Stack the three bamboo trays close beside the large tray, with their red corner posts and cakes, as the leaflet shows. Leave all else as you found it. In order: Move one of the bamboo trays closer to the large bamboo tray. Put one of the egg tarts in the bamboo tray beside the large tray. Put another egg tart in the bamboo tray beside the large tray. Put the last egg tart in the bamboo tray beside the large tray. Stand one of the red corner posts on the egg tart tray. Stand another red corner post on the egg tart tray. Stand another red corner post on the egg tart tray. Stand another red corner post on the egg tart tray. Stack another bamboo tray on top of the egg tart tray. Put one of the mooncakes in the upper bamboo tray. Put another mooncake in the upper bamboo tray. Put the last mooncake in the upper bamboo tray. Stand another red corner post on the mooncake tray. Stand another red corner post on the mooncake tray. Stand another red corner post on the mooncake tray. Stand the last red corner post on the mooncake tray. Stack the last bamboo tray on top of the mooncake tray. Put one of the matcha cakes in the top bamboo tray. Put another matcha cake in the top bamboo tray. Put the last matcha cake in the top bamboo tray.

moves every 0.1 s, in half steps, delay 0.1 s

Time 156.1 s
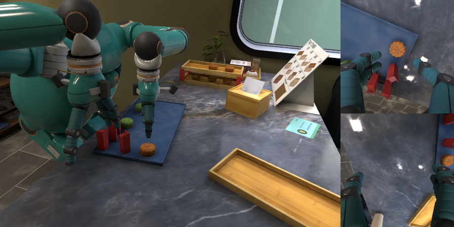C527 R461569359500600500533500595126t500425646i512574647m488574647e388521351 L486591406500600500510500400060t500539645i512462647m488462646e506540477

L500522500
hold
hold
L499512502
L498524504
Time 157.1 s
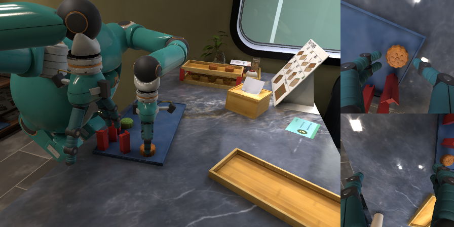C527 R461569359500600500533500595126t500425646i512574647m488574647e388521351 L485606407500600500510500400060t500539645i512462647m488462646e507548478

L500522500
L500512500
L500504500
hold
Lt500496500i500504500m500504500
Lt500488500i500512500m500512500
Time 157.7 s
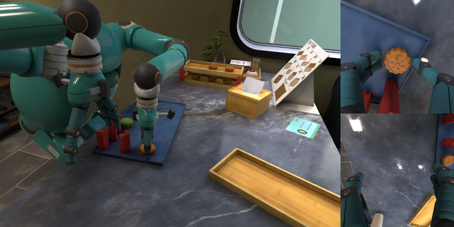C527 R461569359500600500533500595126t500425646i512574647m488574647e388521351 L485609406500600499510499400059t500538645i512462647m488462646e507549478

Li500512500m500512500
Lt500488500i500511500m500512500
Lt500499500i500501500m500500499
Lt500496498i500503498m500501499
Lt500495498i500504498
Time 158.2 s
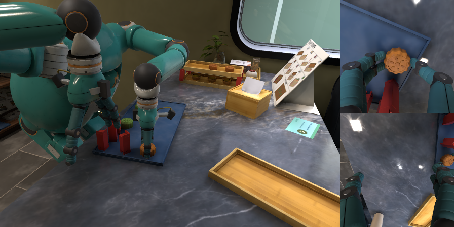C527 R461569359500600500533500595126t500425646i512574647m488574647e388521351 L485609406500600499510499400045t500532646i512470647m488471646e507549478

Lt500492498i500506498m500505499
hold
hold
L500478500
L499454502i500506500
L501428503
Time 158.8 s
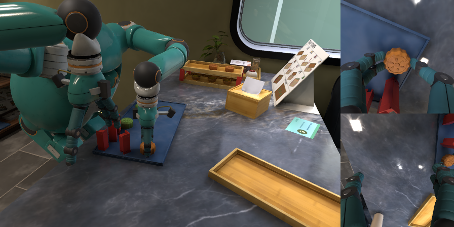C527 R461569359500600500533500595126t500425646i512574647m488574647e388521351 L485604407500600500510500400043t500531645i512470646m488471646e507547478

L504414506
L509416522500496500500
L514430543500490500500
L522454567500484500500
L527476585502480501500
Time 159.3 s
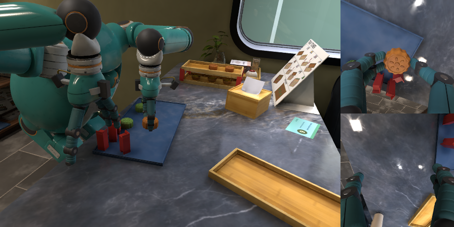C527 R461569359500600500533500595126t500425646i512574647m488574647e388521351 L488585416500600499517499401043t500531645i512471647m488471646e513537486

L529492590502480501500
L528496592502480501500
L528496592502478501500
L529496590502478501500
L529496590502478501500
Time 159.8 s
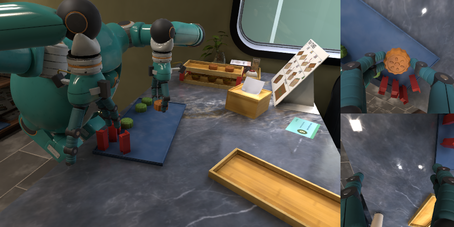C527 R461569359500600500533500595126t500425646i512574647m488574647e388521351 L496583441500600499536499407043t500531645i512471647m488471646e526538508

L527496589502478501500
L527494589502480501500
L527492589502480501500
L529492590500478500500
L530494589500478500500
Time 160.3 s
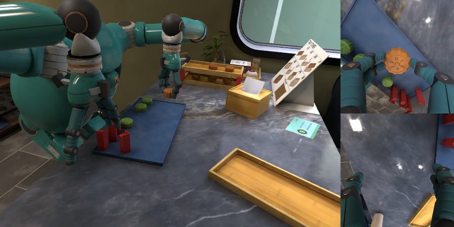C527 R461569359500600500533500595126t500425646i512574647m488574647e388521351 L503581465500600499554499416043t500531645i512471647m488471646e530538534

L530494591502480501500
L530494593502480501500
L531494594502478501500
L530494591502478501500e470486606
L531494589503480499500
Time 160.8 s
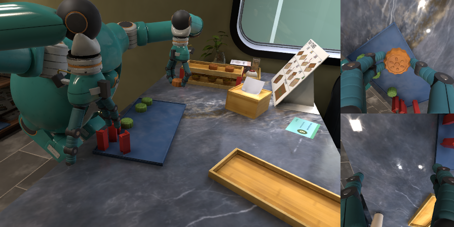C527 R461569359500600500533500595126t500425646i512574647m488574647e388522351 L511580490500600499570500428043t500531645i512471647m488471646e525536563

L529494590503480499500
L529492590500480500500
L530492589500478500500
L527494589502478501500
L526496591502478501500
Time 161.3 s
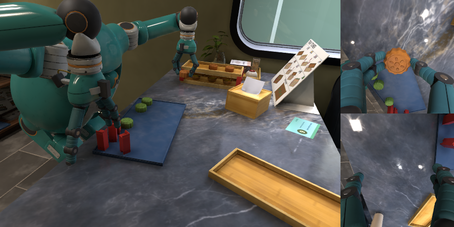C527 R461569359500600500533500595126t500425646i512574647m488574647e388522351 L519578515500600500583500444043t500531645i512471647m488471646e509531588

L528496592500480500500
L527494589500480500500
L526494591500478500500i500507498m500504500
L527496594501478498500
L527498594501480498500
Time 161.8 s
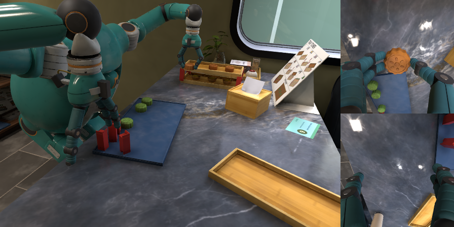C527 R461569359500600500533500595126t500425646i512574647m488574647e388522351 L526577540500600499592500461043t500531645i512471647m488471646e486522604

L529498590502480501500e440480521
L529500590502478501500
L529502590501478498500
L528500592501478498500
L527498594500478500500e470492507
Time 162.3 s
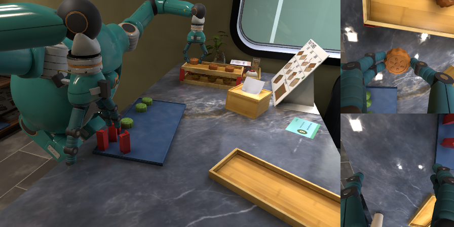C527 R461569359500600500533500595126t500425646i512574647m488574647e388522351 L534577565500600499598500481043t500531645i512471647m488471647e472517608

L523500592502480501500
L523500592503480499500
L522508591501480498500
L521520584500480500500
L515544555500486500500
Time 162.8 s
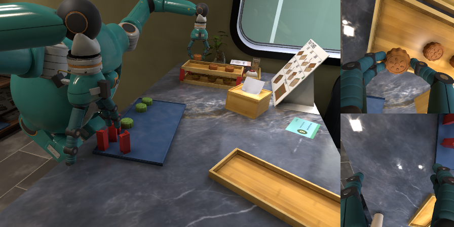C527 R461569359500600500533500595126t500425646i512574647m488574647e388522351 L540579590500600499600500500043t500531645i512471647m488471647e468515608

L511560523
L504556506503498499500e510510503
L500542500
L499522497
hold
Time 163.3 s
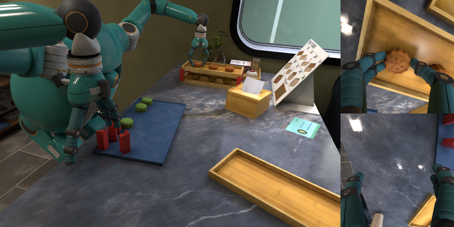C527 R461569359500600500533500595126t500425646i512574647m488574647e388522351 L541591593500600500600500503043t500531645i512471646m488471647e470517609

L500502500
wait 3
L500504500t500495499i500505499m500503499
Lt500498500i500502500m500501500
Lt500501500i500499500m500499500
Lt500502500i500498500m500498500
Lt500503500i500497500m500496500
Lt500504500i500496500m500495500
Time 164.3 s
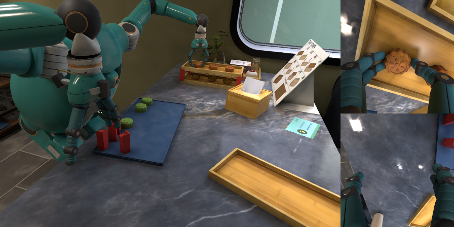C527 R461569359500600500533500595126t500425646i512574647m488574647e388522351 L541592593500600500600500503047t500534645i512469646m488470646e470517609

Lt500506500i500492500m500490500
Li500491500m500490500
Lt500503500m500491500
Li500495500m500494500
hold
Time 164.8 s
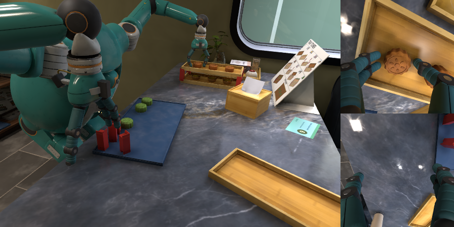C527 R461569359500600500533500595126t500425646i512574647m488574647e388522351 L541592593500600500600500503062t500539645i512460646m488459646e470517609

Li500499500
Li500501500m500500501
Lm500501500
Li500502500m500502500
L500496500i500502500m500502500
L500474500m500503500
L500446496500502500500
L495428479500510500500m500502500
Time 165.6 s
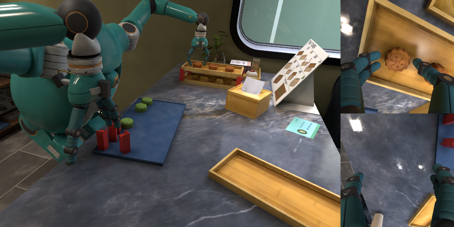C527 R461569359500600500533500595126t500425646i512574647m488574647e388522351 L541586593500600500600500502061t500539645i512461646m488461647e469516609

L487426460500520500500m500501500
L480452441500530500500t500496500i500503500m500503500
L475482429500536500500t500499500i500502500m500502500e501506503
L475500425499540502500t500497500i500503500m500503500
L478502424499540502500t500499500i500501500m500501500
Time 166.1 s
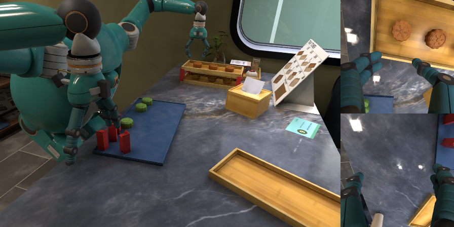C527 R461569359500600500533500595126t500425646i512574647m488574647e388521351 L536575577500600500597500474057t500537645i512463646m488463647e468516609

L479502425499538502500t500500501
L477500426498538499500t500499500i500501500m500501500
L475500425498538499500t500501500
L473500424499540502500t500499500
L475502425499540502500
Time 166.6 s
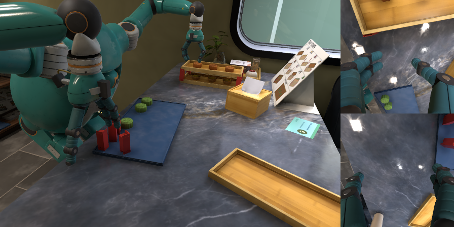C527 R461569359500600500533500595126t500425646i512574647m488574647e388521351 L529575556500600500581500441055t500537646i512464646m488464647e475518608

L477502426500538500500t500499500
L476502428500538500500i500501500m500501500
L472502426499540502500t500499500
L470502425497540501500
L468504426500538500500i500501500m500501500
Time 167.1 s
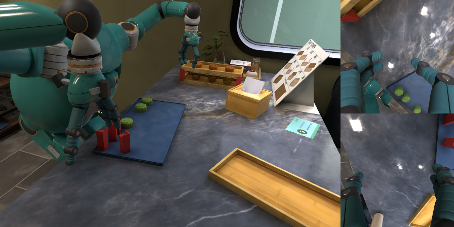C527 R461569359500600500533500595126t500425646i512574647m488574647e388521351 L522576536500600500554500416053t500535646i512465647m488465647e489523603

L467504428500538500500
L466504429499538502500t500499500
L463504430499540502500t500495499i500503499m500503499e563516451
L465504431500540500500t500499500i500501500m500501500
L468502430498538499500t500496500i500503500m500503500
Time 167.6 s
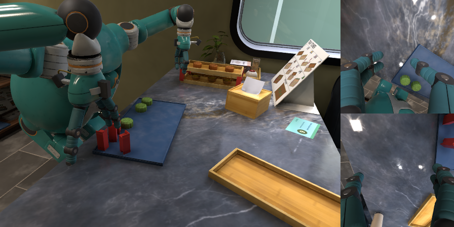C527 R461569359500600500533500595126t500425646i512574647m488574647e388522351 L513577517500600501519501402048t500532645i512467646m488467646e507529590

L468504430499538502500t500501500i500500501m500500501
L465502431499538502500i500501500m500501500
L462502432500538500500t500501500
L464504433500540500500i500501500m500501500
L464504433499540502500
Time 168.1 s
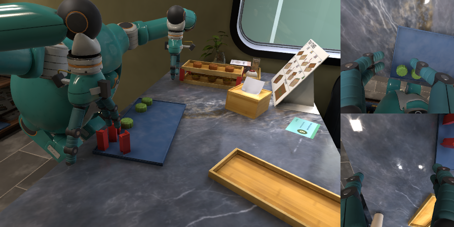C527 R461569359500600500533500595126t500425646i512574647m488574647e388522351 L503578498500600501483501402048t500533645i512468646m488468647e523533568

L465504431499538502500i500501500m500501500
L466504429498538499500
L464504428498540499500t500496499i500503499m500503499e521504405
L462504428500540500500t500499500i500501500m500501500
L461504431499538502500t500497500i500502500m500503500
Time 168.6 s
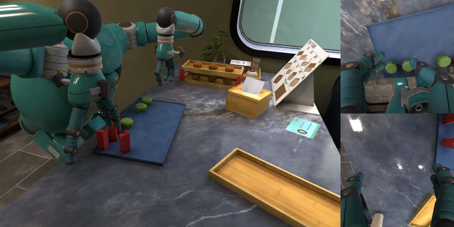C527 R461569359500600500533500595126t500425646i512574647m488574647e388522351 L494579479500600501448501415044t500531645i512470646m488470646e530535542

L459504435499538502500t500501500i500499500m500499500
L453504438498540499500t500500501i500501500m500501500
L449504441498538499500t500500501i500500501e489486419
L448504443500538500500t500499500i500501500
L449502445500540500500i500500501
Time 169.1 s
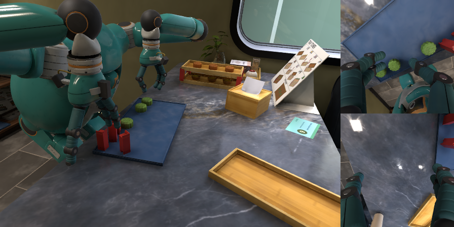C527 R461569359500600500533500595126t500425646i512574647m488574647e388522351 L481580462500600501421501439043t500531646i512470647m488470646e528534518

L449504445499540502500i500501500m500501500
L448504443497538501500t500499500m500500501
L448504443497538501500t500496499i500503499m500503500e469496428
L445504444500538500500t500499500i500501500m500501500
L446504442500538500500i500501500m500501500
